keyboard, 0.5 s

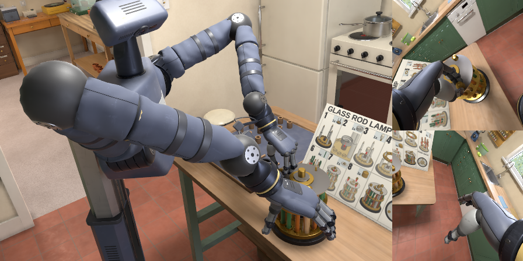R 142 552 541, 0 100 0, 100 0 -3, 96, tips 15 -12 123, 21 106 124, 4 106 125, -13 107 122, -28 104 102. L 188 689 919, 0 100 0, -68 0 73, 12, tips 15 -32 124, 23 -60 125, 6 -59 125, -10 -43 56, -22 -42 51. Base. Camera 892, -5 49 87, 99 11 0

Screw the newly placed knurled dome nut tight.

L> e3 x12
